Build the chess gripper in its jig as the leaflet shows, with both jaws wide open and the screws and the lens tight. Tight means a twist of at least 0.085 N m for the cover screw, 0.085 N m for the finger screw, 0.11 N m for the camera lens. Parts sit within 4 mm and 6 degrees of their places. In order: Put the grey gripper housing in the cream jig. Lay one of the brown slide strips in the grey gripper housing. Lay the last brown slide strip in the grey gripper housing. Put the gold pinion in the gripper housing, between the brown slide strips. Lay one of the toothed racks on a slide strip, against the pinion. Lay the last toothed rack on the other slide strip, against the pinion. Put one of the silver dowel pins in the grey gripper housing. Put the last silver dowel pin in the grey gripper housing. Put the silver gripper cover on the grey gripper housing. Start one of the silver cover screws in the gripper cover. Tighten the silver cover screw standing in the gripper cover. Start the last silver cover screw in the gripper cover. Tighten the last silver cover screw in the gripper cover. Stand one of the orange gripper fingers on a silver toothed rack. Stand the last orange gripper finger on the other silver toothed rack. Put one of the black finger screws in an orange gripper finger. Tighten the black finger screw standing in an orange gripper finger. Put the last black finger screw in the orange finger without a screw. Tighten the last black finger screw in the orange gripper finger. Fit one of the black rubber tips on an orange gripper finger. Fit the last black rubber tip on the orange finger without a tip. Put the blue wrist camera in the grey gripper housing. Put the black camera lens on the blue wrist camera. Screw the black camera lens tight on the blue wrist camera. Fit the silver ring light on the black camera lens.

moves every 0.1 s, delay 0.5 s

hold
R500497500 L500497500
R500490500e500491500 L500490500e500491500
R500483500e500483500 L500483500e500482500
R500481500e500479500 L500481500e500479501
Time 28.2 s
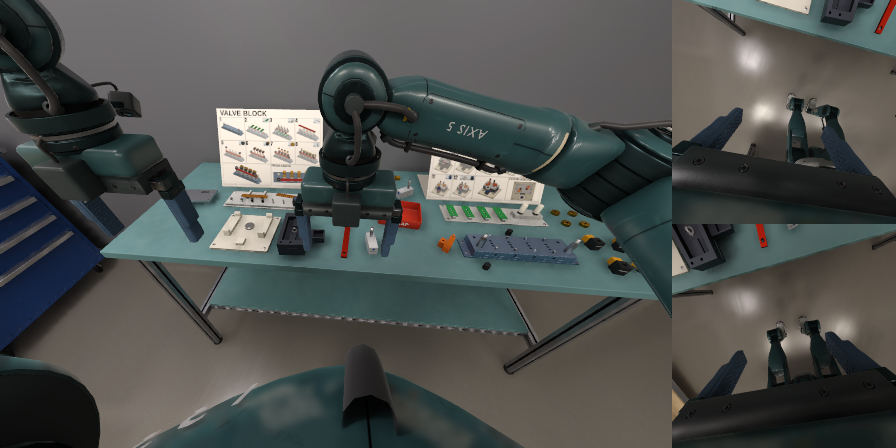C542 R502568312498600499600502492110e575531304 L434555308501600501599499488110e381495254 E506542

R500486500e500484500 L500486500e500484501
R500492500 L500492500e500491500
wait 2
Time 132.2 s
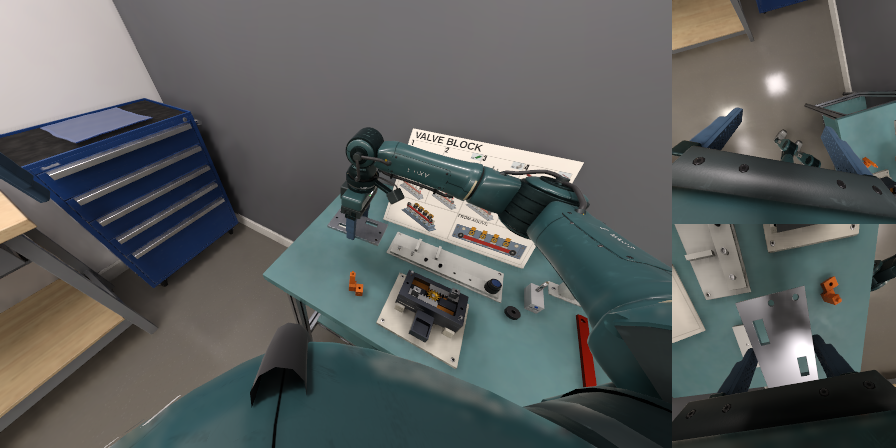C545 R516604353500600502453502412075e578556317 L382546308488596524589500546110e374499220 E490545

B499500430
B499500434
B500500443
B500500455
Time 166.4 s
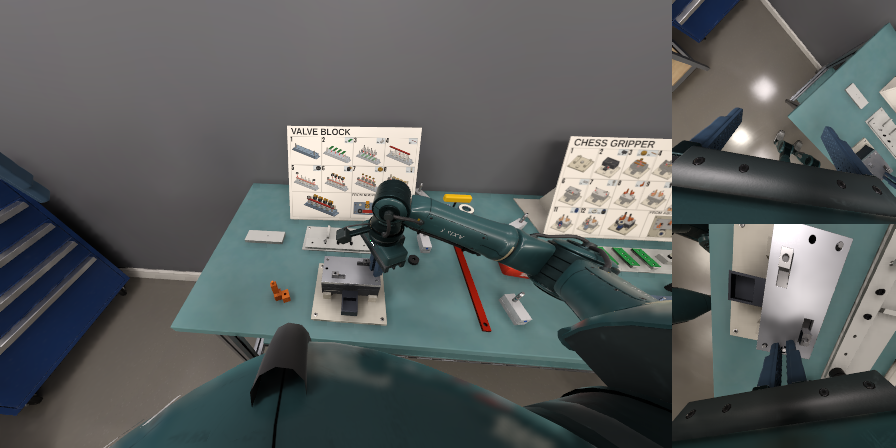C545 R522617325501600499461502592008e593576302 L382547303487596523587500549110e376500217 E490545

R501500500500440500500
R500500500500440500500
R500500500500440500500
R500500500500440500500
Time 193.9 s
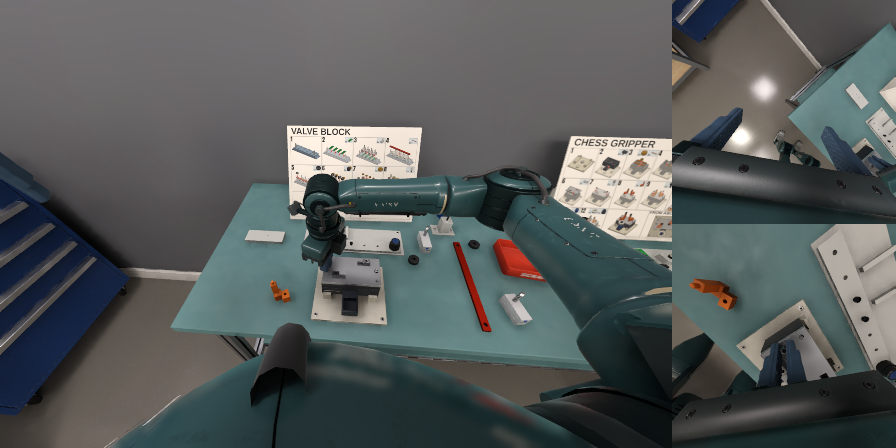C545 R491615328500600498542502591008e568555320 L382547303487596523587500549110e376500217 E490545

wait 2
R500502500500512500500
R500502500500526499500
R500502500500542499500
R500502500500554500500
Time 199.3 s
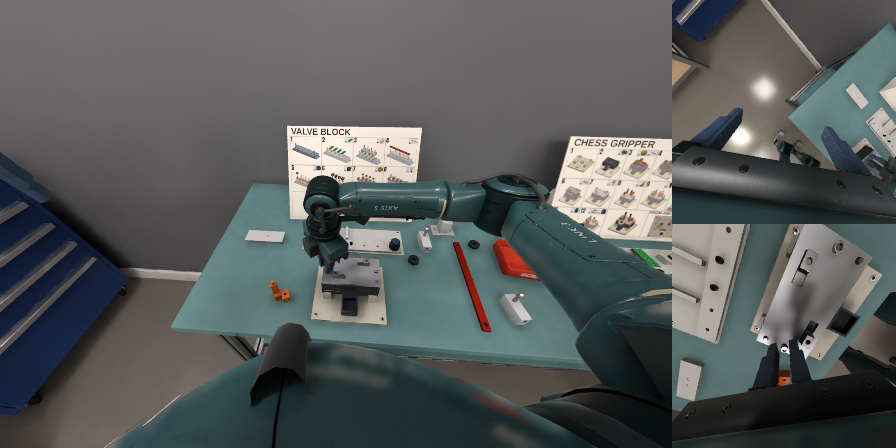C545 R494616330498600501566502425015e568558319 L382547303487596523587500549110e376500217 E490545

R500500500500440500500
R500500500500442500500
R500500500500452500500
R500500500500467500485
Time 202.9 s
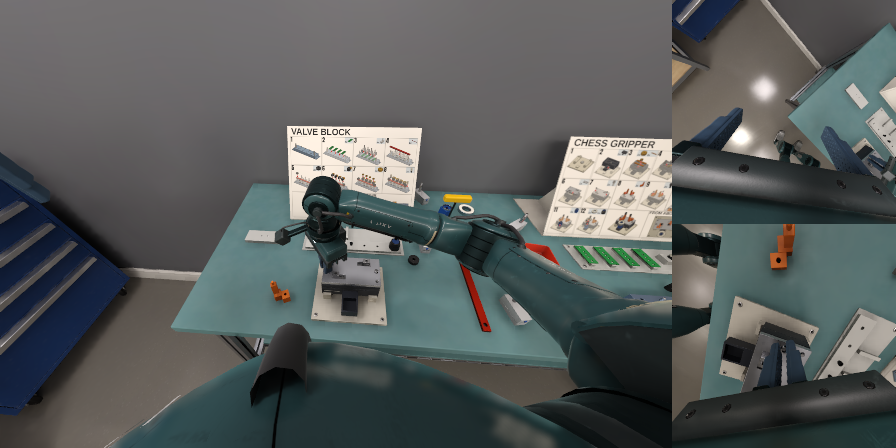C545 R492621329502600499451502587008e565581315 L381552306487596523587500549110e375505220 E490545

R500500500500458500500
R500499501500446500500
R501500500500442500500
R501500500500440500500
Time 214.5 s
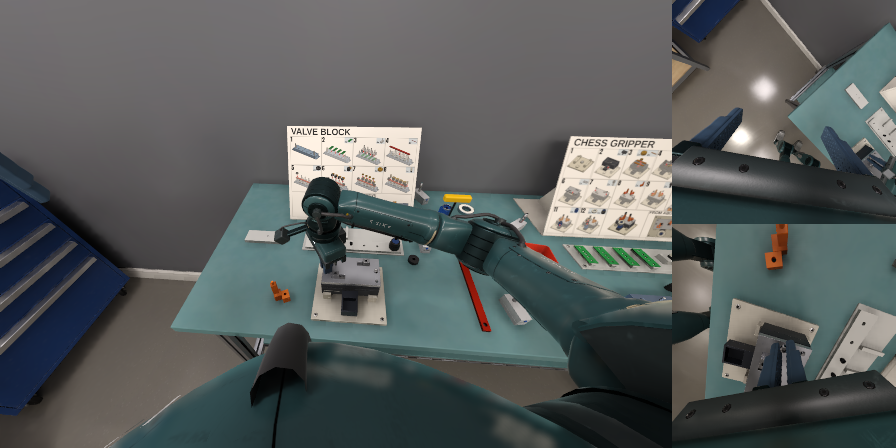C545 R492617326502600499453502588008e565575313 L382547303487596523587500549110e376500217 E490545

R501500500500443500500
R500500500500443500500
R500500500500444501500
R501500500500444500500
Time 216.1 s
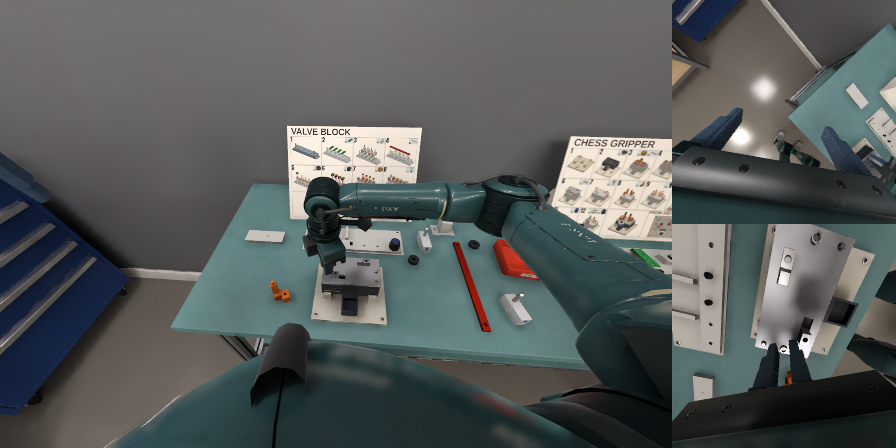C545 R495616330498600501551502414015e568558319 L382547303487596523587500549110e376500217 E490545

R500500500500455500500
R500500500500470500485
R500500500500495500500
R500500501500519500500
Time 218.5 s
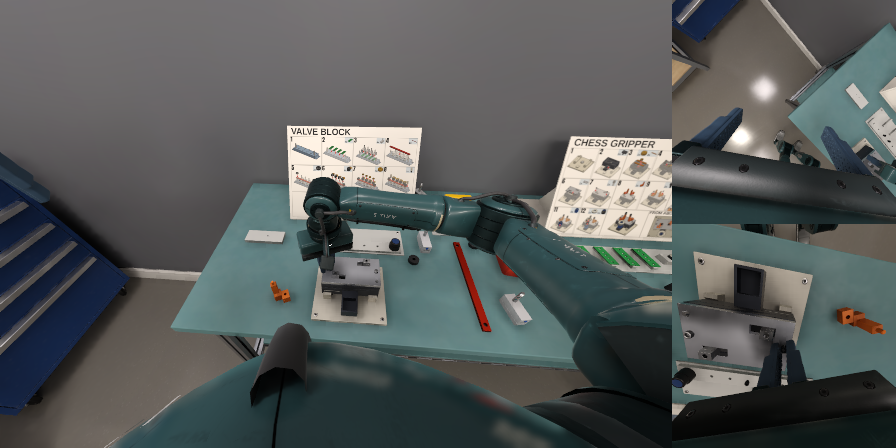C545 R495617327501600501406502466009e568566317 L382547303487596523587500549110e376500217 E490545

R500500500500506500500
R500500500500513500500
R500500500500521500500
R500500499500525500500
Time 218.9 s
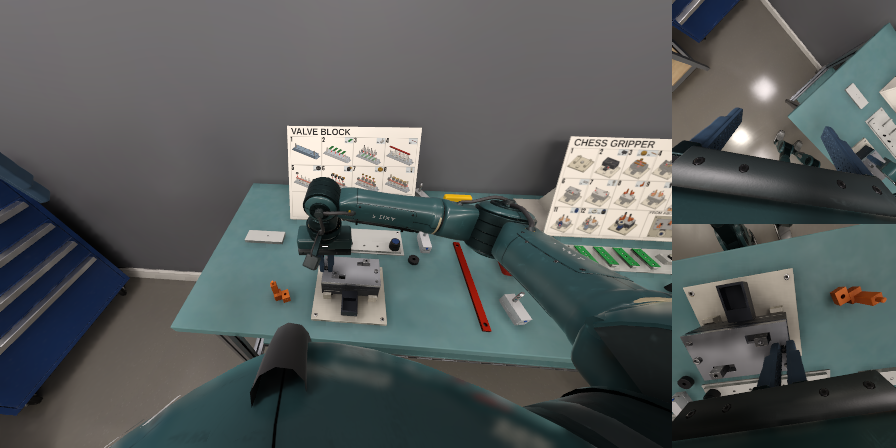C545 R494617326501600501400502498009e567568316 L382547303487596523587500549110e376500217 E490545

R500500499500520500500
R500500499500513500500
R500500500500510500500
R500500500500510500500
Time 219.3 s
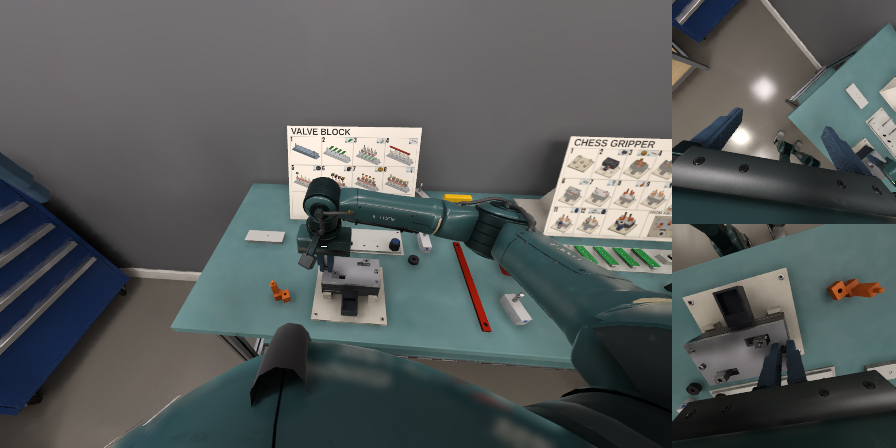C545 R494617326502600501401502511009e567568316 L382547303487596523587500549110e376500217 E490545

R500500500500510500500
R500500500500511500500
R500500500500518500500
R500500500500526500500
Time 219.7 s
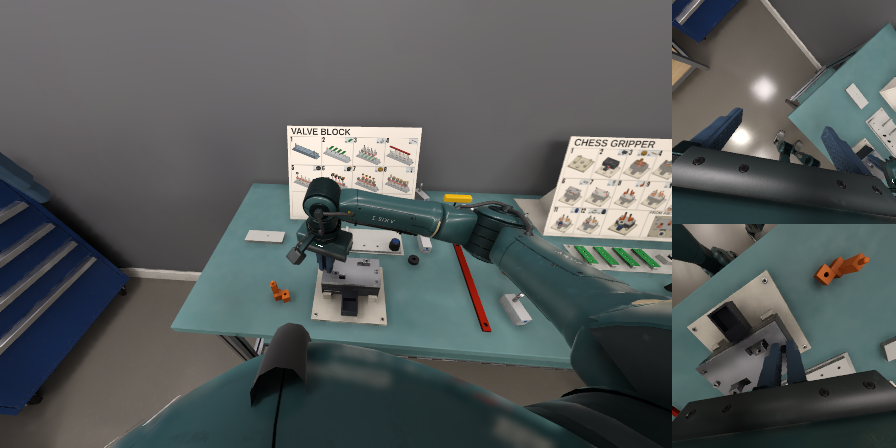C545 R494617326502600501407501535009e567570315 L382547303487596523587500549110e376500217 E490545

R500500500500529500500
R500500500500528500500
R500500500500521500500
R500500500500514500500
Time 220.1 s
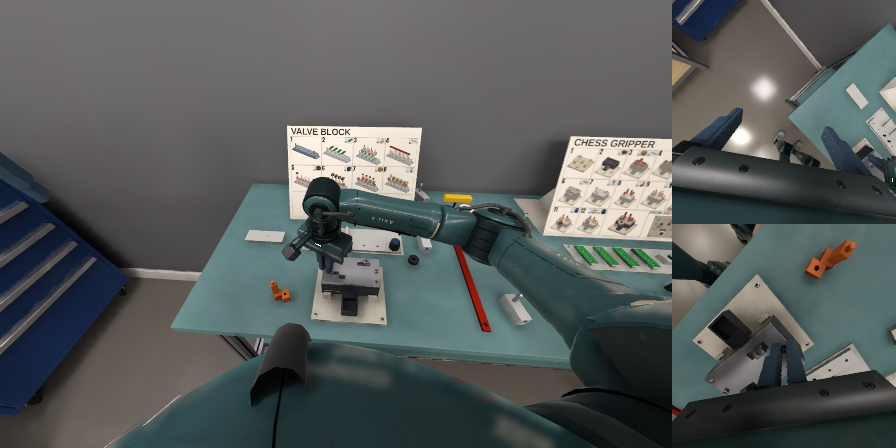C545 R493617326502600500415502553009e567571315 L382547303487596523587500549110e376500217 E490545

R500500500500498500500
hold
R500500500500496500500
hold
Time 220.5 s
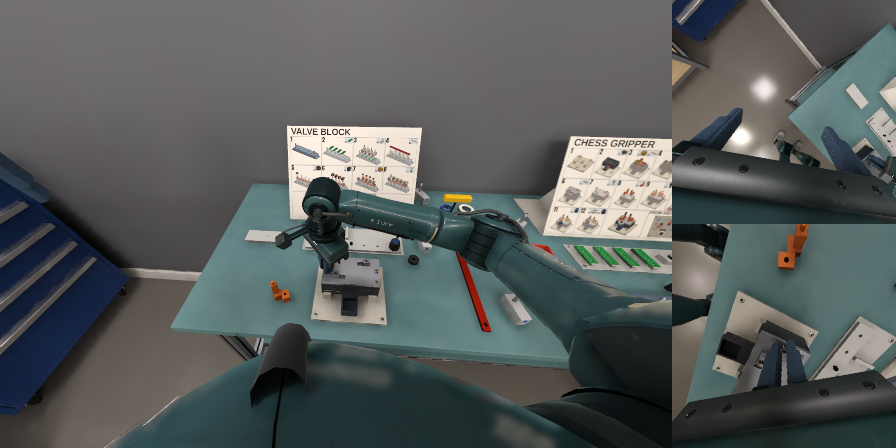C545 R492617326502600499439501579009e566574313 L382547303487596523587500549110e376500217 E490545

hold
R500500500500489500515
R500500499500476500507
R500500500500463500500
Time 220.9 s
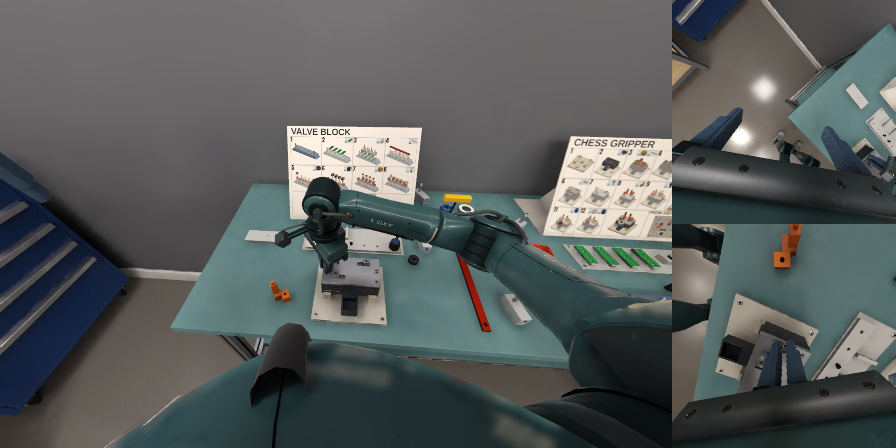C545 R492617326502600499443501582008e566574313 L382547303487596523587500549110e376500217 E490545

R500500500500454500500
R500500500500449500500
R501500500500448500500
R500500500500448500500
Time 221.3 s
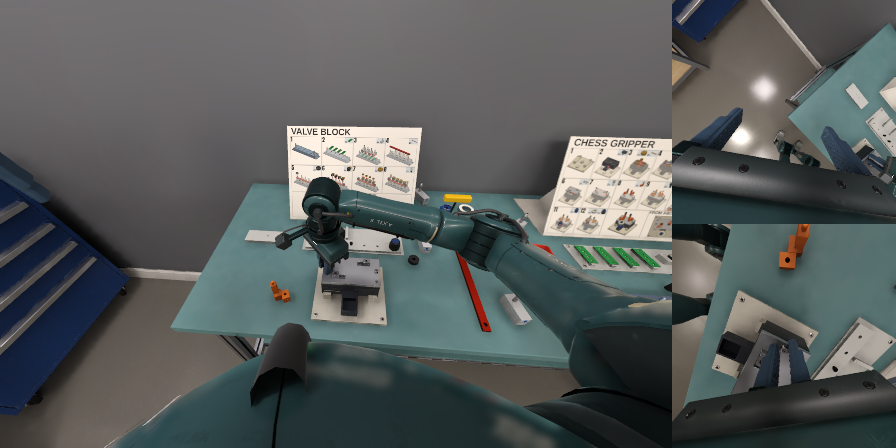C545 R492617326502600499438501579014e566574314 L382547303487596523587500549110e376500217 E490545

R500500500500450500500
R501500500500459500500
R501500500500471500485
R500500500500484500500
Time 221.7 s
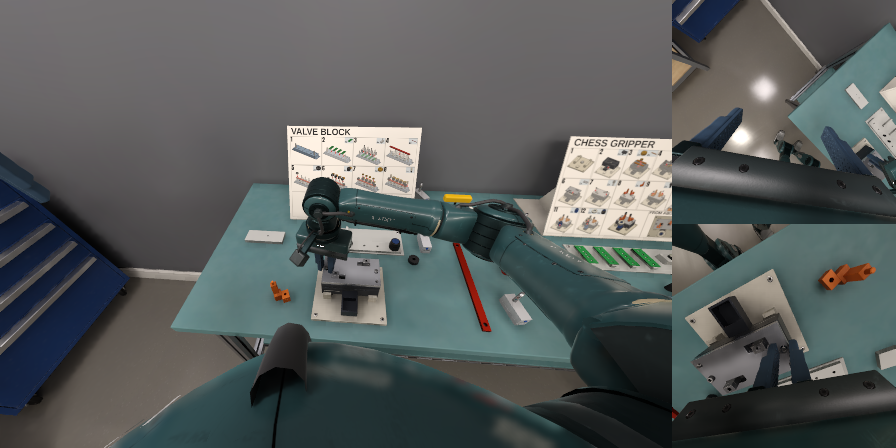C545 R494617326502600501401502516015e567569315 L382547303487596523587500549110e376500217 E490545

hold
hold
R500500500500502500500
R500500500500512500500
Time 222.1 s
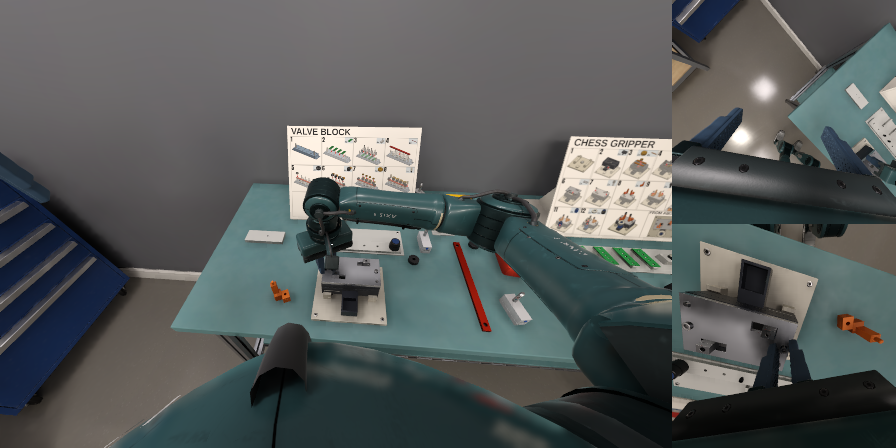C545 R495617327501600502412502452015e568565317 L382547303487596523587500549110e376500217 E490545

R500500500500526500500
R500500500500542500500
R499500500500553500500
R500500500500558500500
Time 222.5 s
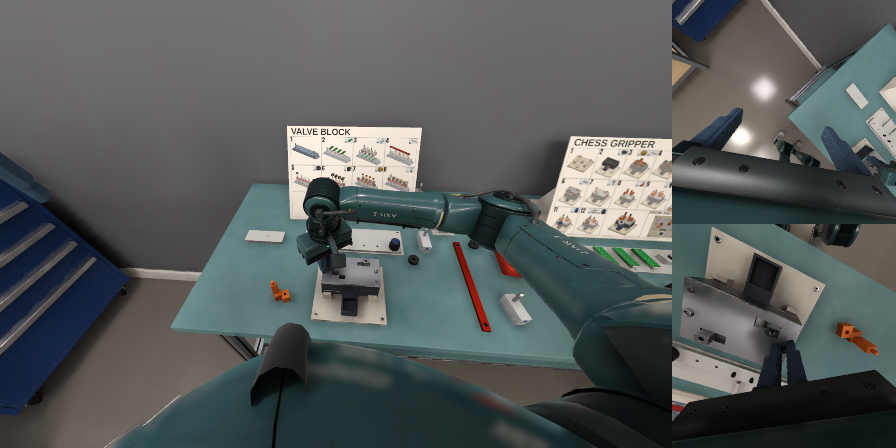C545 R495617327501600502417502444009e568565317 L382547303487596523587500549110e376500217 E490545

R500499500500560501500
R500499500500561500500
R500499500500558500500
R500499500500548500500
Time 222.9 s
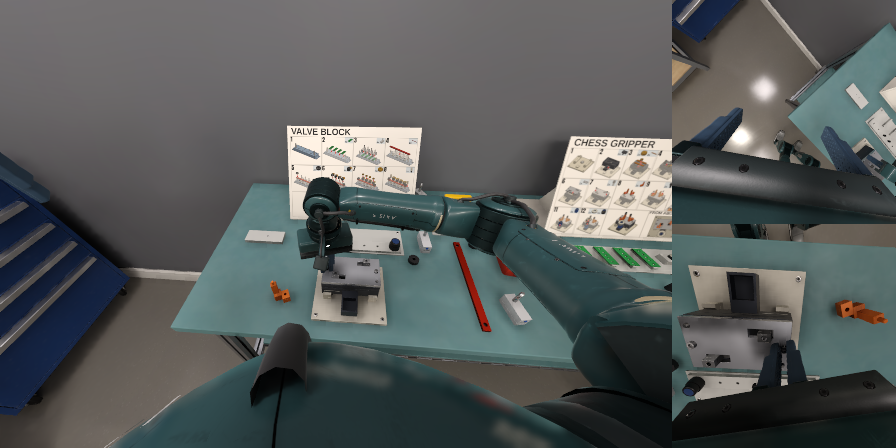C545 R495617326502600501403502478009e568566316 L382547303487596523587500549110e376500217 E490545

R500499500500535500500
R500500500500519499500
hold
hold
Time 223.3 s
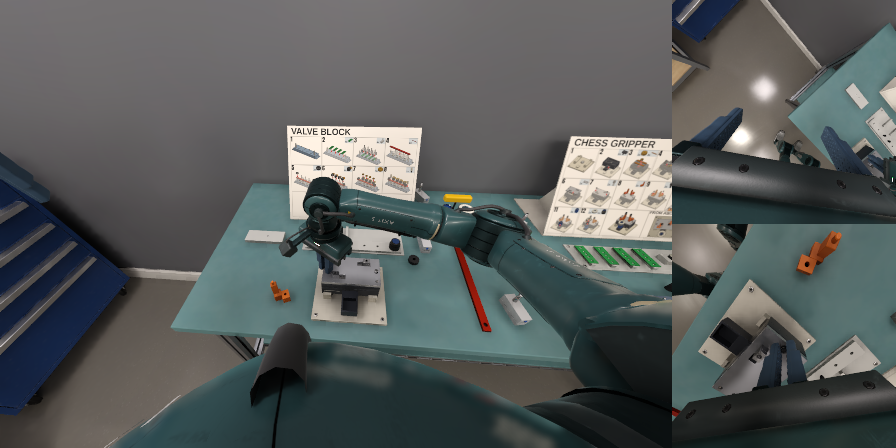C545 R493617326501600500420501561009e567572314 L382547303487596523587500549110e376500217 E490545

R500500499500500500514
R500500499500500500507
hold
hold
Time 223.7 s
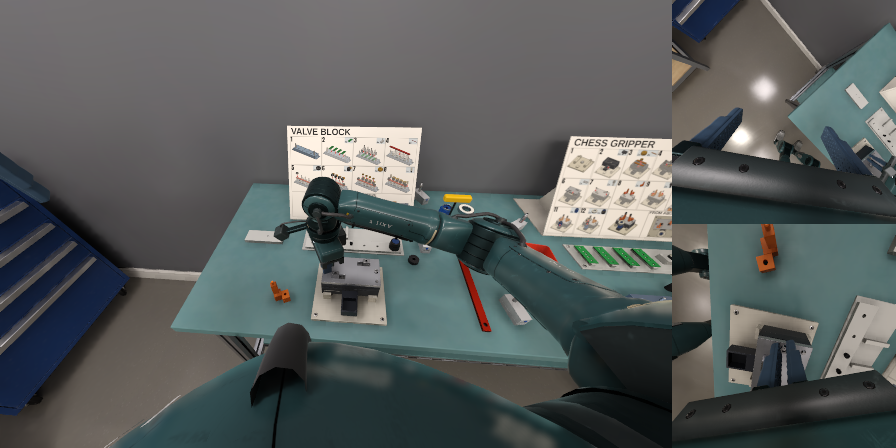C545 R492617327501600499462501593009e566575313 L382547303487596523587500549110e376500217 E490545

hold
hold
hold
hold
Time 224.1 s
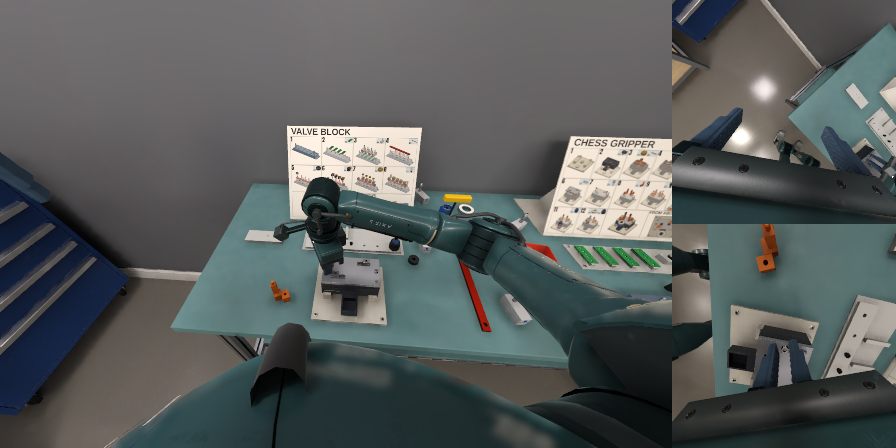C545 R492617326502600499463501593016e565575313 L382547303487596523587500549110e376500217 E490545

R500496501
R500492500500499500503
R499488499500495500500
R497487498500489500511
R493489497500478500500e496486507
R490492497500468500507e495480510
R489495497499463500500e493484508
R489496497499461500504e491488506
R488497496500460500500
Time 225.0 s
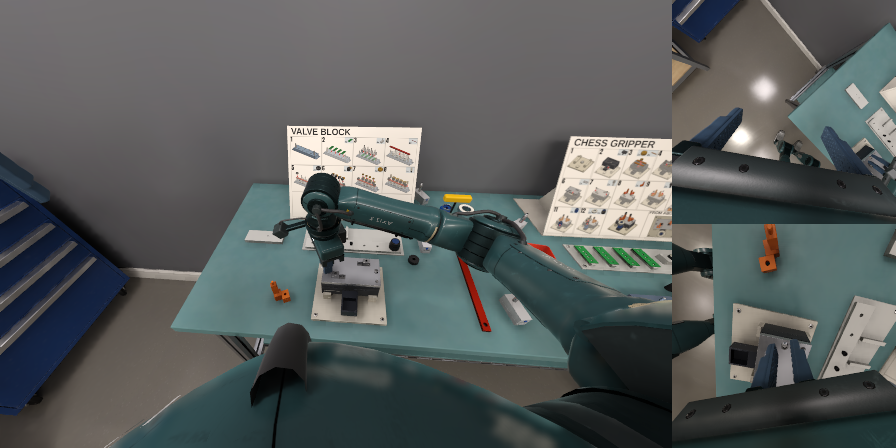C545 R492614326502600499460501592019e565574314 L382547303487596523587500549110e376500217 E490545

R488497495500460500500
R489498495500459500500
R490499496500458500500
R489500496500457500500
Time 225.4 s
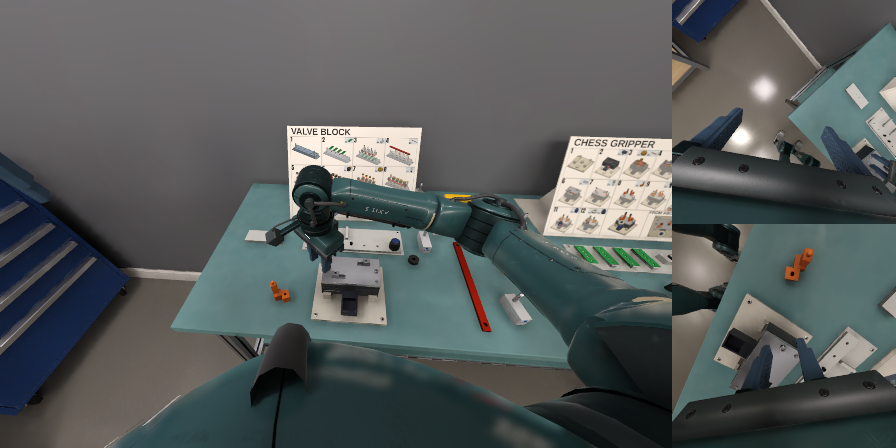C545 R489610325502600500426502567034e563567317 L382547303487596523587500549110e376500217 E490545

R488500496500457501500
R488500497500457501500
R489500497500457500500
R489500496500457500500
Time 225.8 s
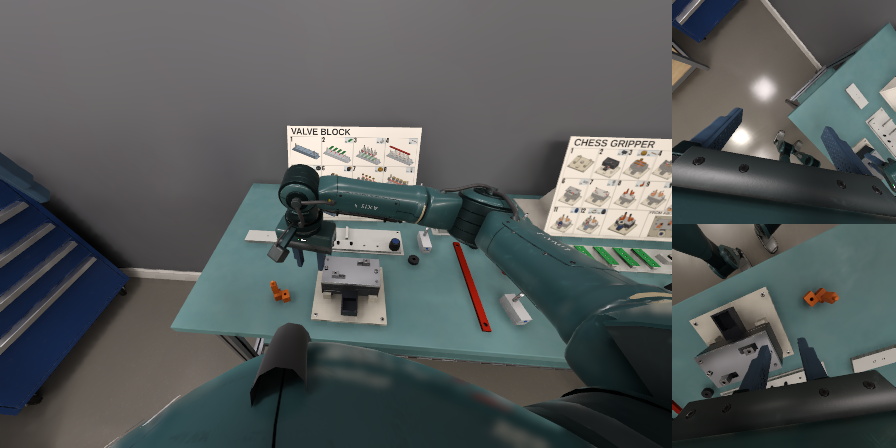C545 R486609323502600500402502520038e559563319 L382547303487596523587500549110e376500217 E490545

R489500496500457500500
R489502496500458500500
R489503496500459500500
R489505496500460500500
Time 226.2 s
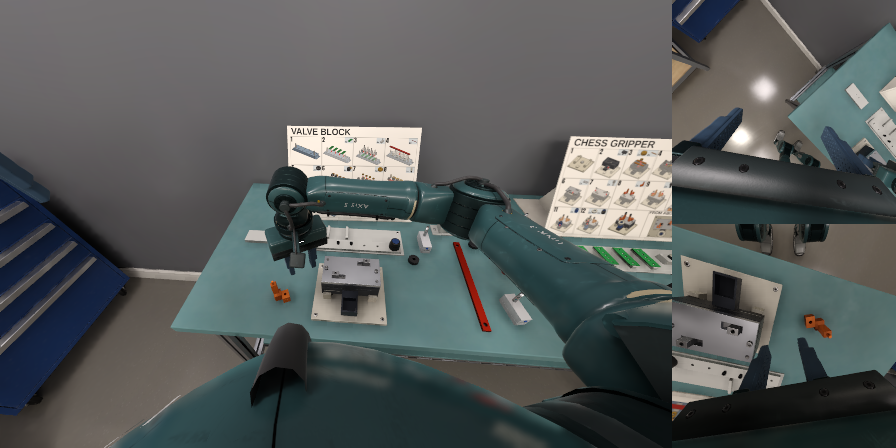C545 R481609322501600502413501450038e555560320 L382547303487596523587500549110e376500217 E490545

R488505496500461500500
R489505497500466500500
R491505497500471500500
R494503498500480501500
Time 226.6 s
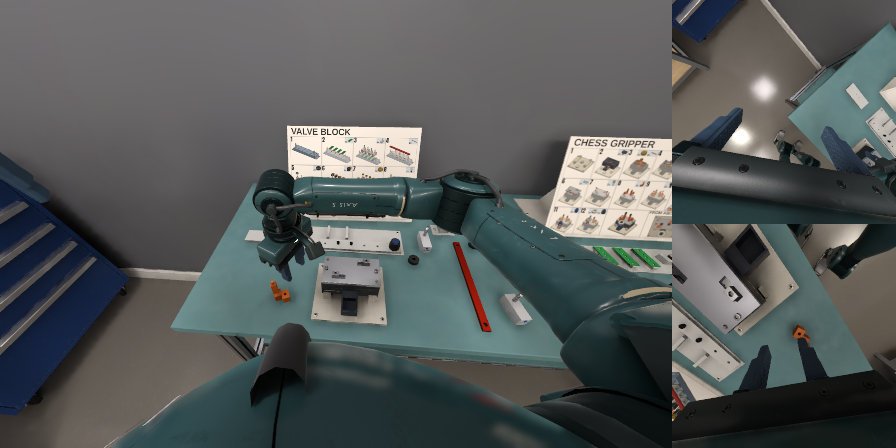C545 R477609321500600502460502408038e550557320 L382547303487596523587500549110e376500217 E490545

R496502498500488501500
R498501499500494500500
hold
hold
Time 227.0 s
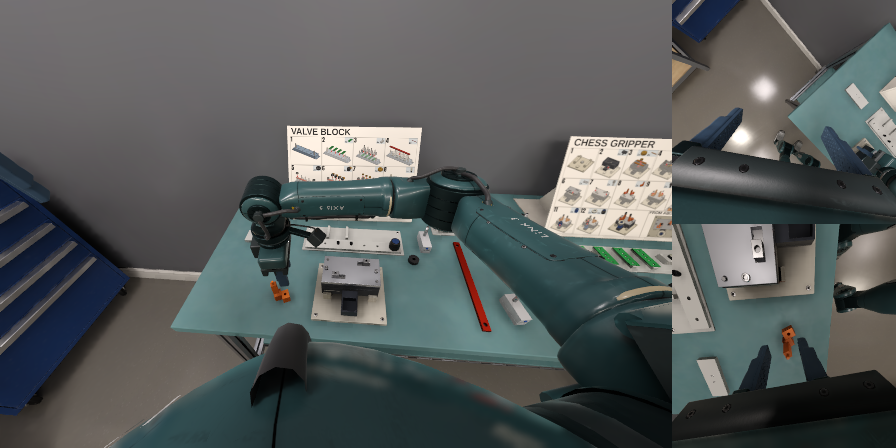C545 R472611321499600502510502401038e545556320 L382547303487596523587500549110e376500217 E490545

hold
hold
hold
hold
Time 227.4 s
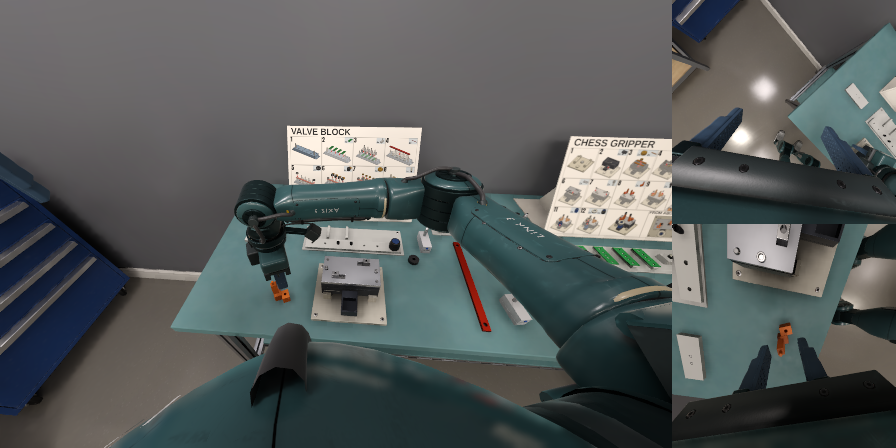C545 R469612320498600501536502407038e543556320 L382547303487596523587500549110e376500217 E490545

R501504499
R501509498500501500500
R502517498
R502523498
R502528499
R500528500
R500526500
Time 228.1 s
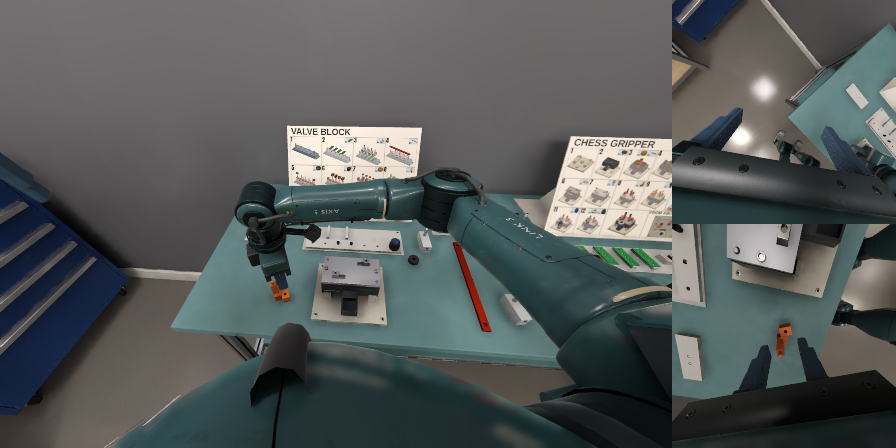C545 R469613320499600501537502407038e543556320 L382547303487596523587500549110e376500217 E490545

R499522500
R499517500
R500513500
R500508500
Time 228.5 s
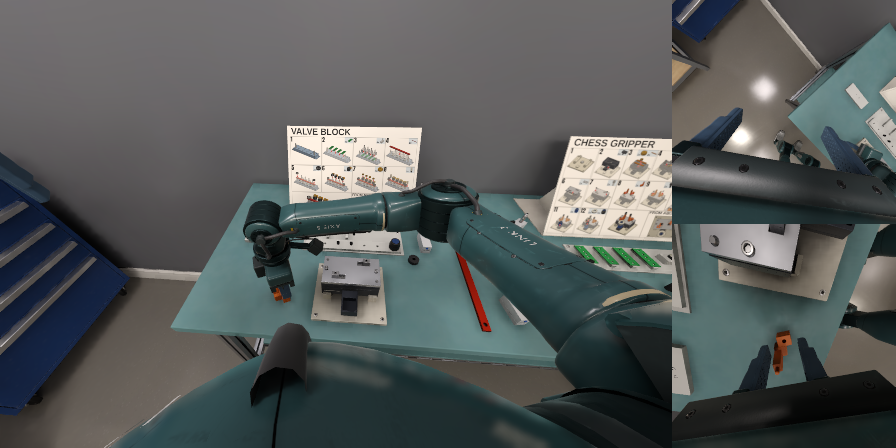C545 R470624319499600501536502407038e544560319 L382547303487596523587500549110e376500217 E490545

R500505500
hold
hold
R500500500500501500462
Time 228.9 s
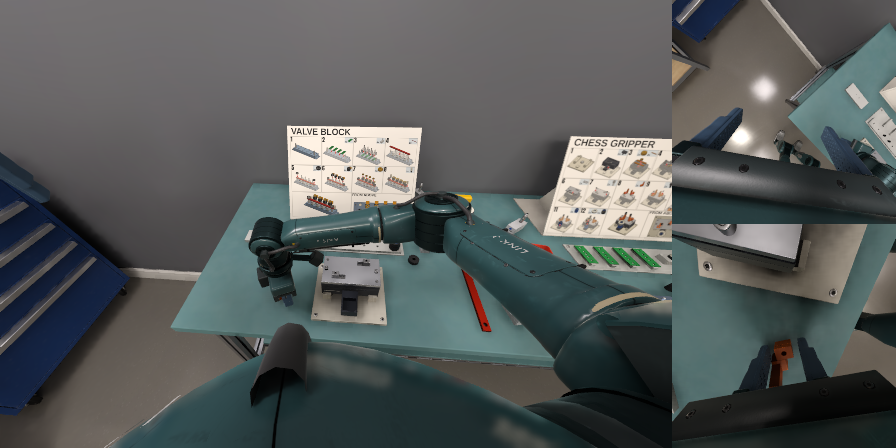C545 R470632319499600501536502407038e543565317 L382547303487596523587500549110e376500217 E490545

hold
R500500500500500500500
hold
hold
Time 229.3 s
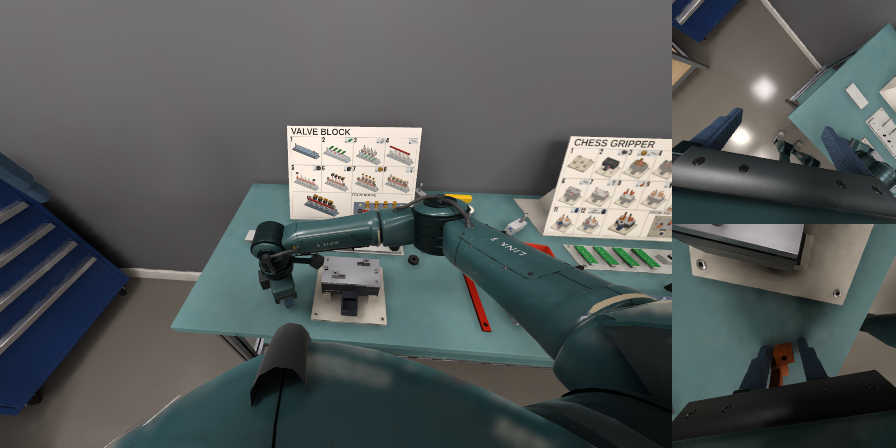C545 R470634319499600501536502407038e543566316 L382547303487596523587500549110e376500217 E490545

hold
hold
hold
R503490501500505500500
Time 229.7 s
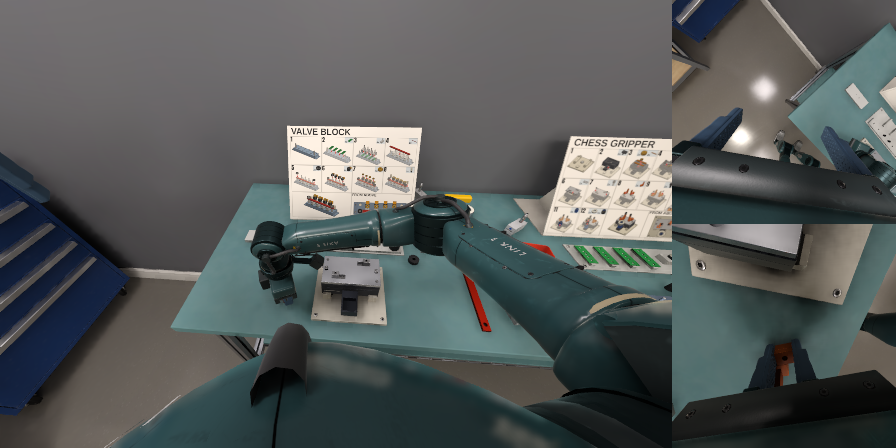C545 R470634319499600501535502406023e543566316 L382547303487596523587500549110e376500217 E490545

R508479502500512500500
R514469502500525500500
R519464502500536500500
R523466504500541500500
R524471504499542500500
R522478503499542499500e521500500
R521483502499543499500
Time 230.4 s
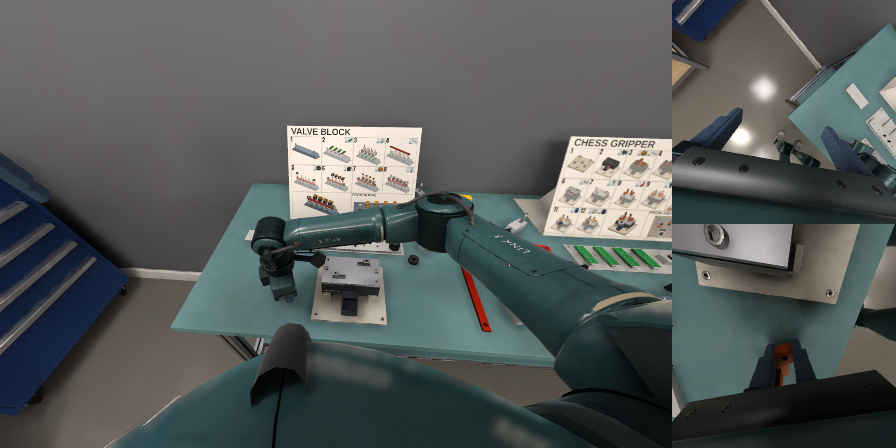C545 R471631319499600501530502405022e545564317 L382547303487596523587500549110e376500217 E490545

R520486501500543499500
R520487502500542500500
R520489502500540500500
R521492502500539500500
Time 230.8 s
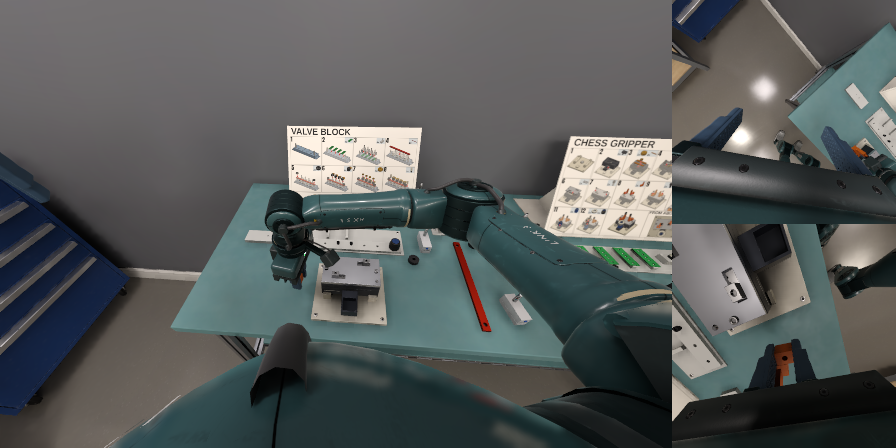C545 R481616320499600502471502404022e555560320 L382547303487596523587500549110e376500217 E490545

R520497502500536499500
R518502502499533500500
R514506501500524500500
R510508501500515500500
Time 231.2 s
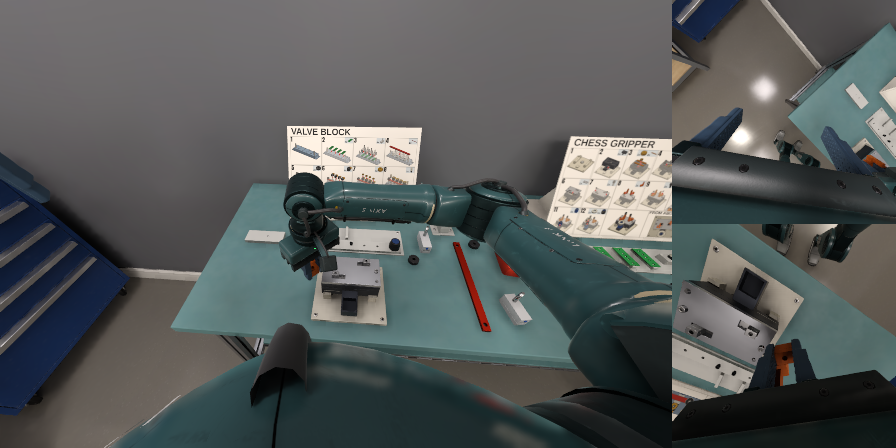C545 R489610320501600502425502434022e563561319 L382547303487596523587500549110e376500217 E490545

R505507500500507499500
R502505500
R500503500500500500500
hold
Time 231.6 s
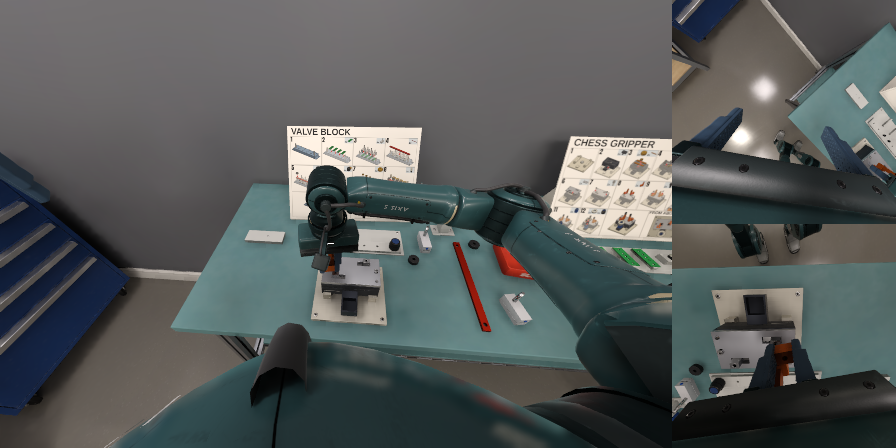C545 R497607320501600501401501485022e571563317 L382547303487596523587500549110e376500217 E490545

hold
hold
hold
hold
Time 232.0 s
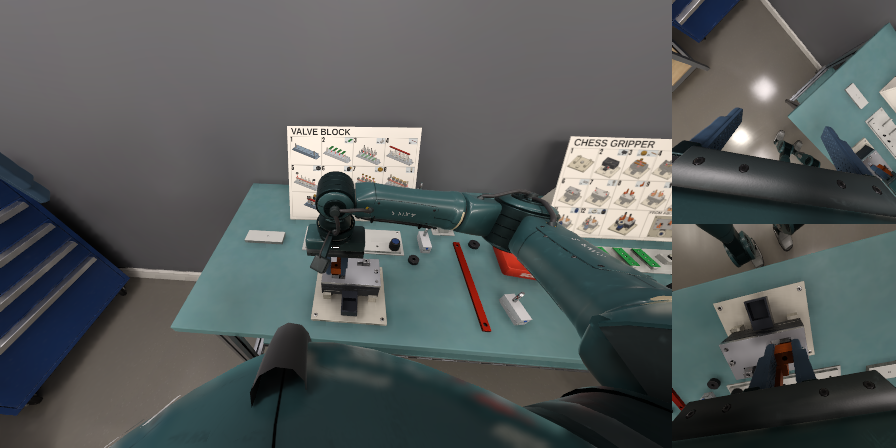C545 R500610320502600501400502505022e574564316 L382547303487596523587500549110e376500217 E490545

hold
R500501500501500501500
R500503499503500503500
R500504498505500504500
R501503499504500504500
R501503500503500502500
R500503500
R499502500500500500500
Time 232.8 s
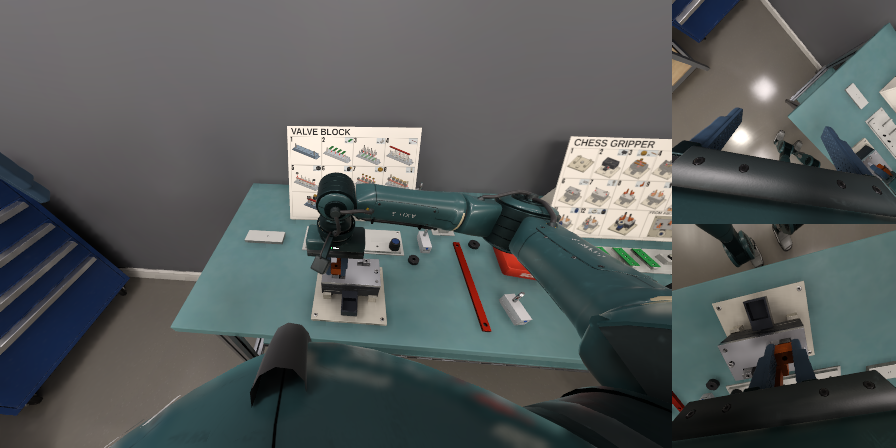C545 R500611320501600501400501505022e574565316 L382547303487596523587500549110e376500217 E490545

R499501501
R498501502
R497501502
hold
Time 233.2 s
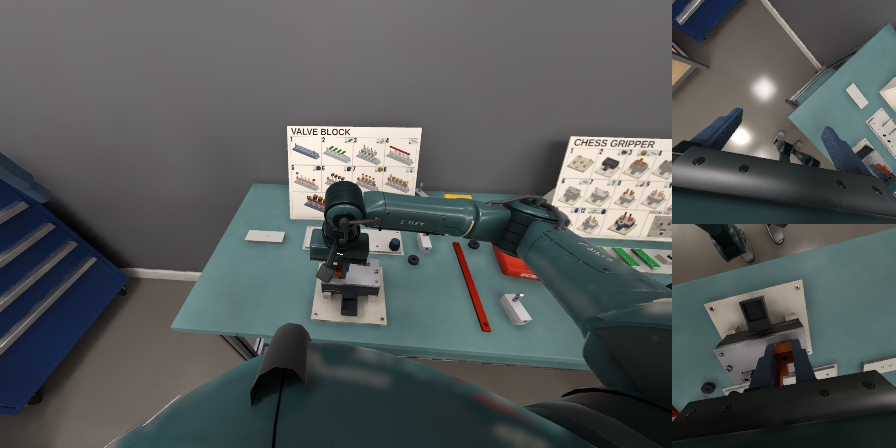C545 R500612320496600507400496505022e577566314 L382547303487596523587500549110e376500217 E490545

R498500501
hold
hold
hold
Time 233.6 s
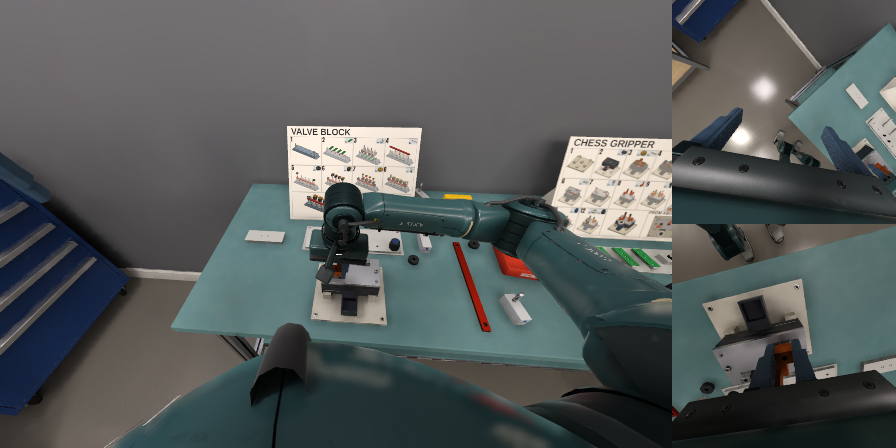C545 R499618323496600507400496505022e576571317 L381552306487596523587500549110e375505220 E490545

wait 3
R499500501499500500500
R498500501498500498500
R498501501496500497500
R498503501496500497500
R499504501497500498500
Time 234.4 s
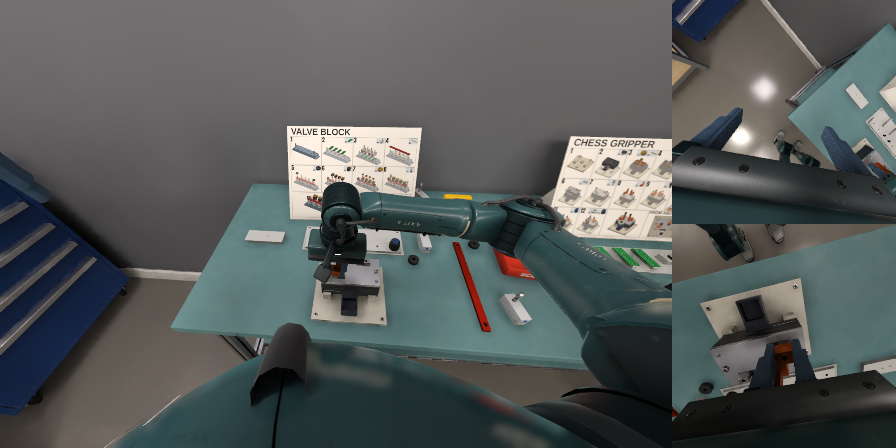C545 R499613320497600507400496505022e576566315 L382547303487596523587500549110e376500217 E490545

R499505501
R499506500
R499506500
hold
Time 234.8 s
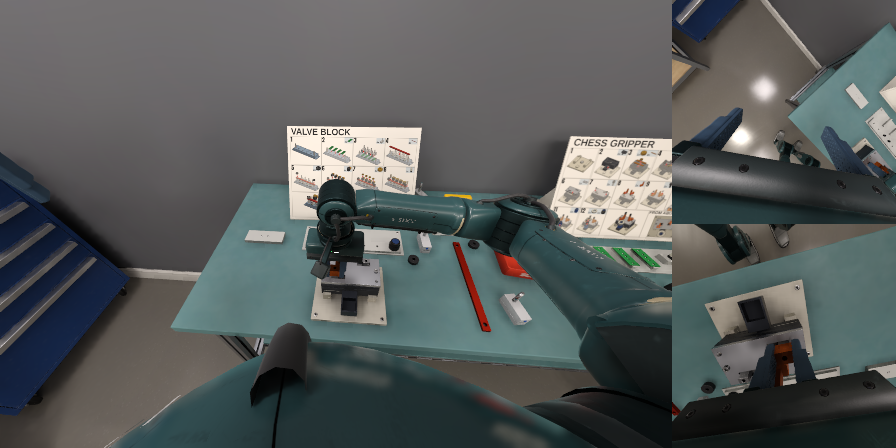C545 R499613320500600502400500505022e574566315 L382547303487596523587500549110e376500217 E490545

R499501501
hold
hold
hold
